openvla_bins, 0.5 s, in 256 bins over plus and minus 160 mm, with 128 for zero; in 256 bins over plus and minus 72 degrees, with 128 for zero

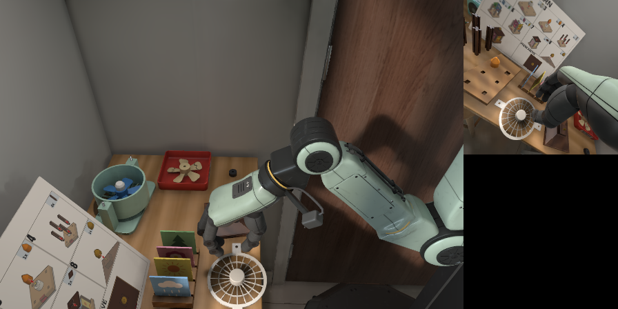R 3 174 657, 0 76 65, -100 0 0, 31, tips 20 33 147, 30 84 149, 8 83 149, -13 48 78. Base. Camera 1426, 0 -76 -65

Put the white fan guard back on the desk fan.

132 154 146 128 128 128 88 127 123 129 128 129 128 128 130 129 128 128 129 128 128 128
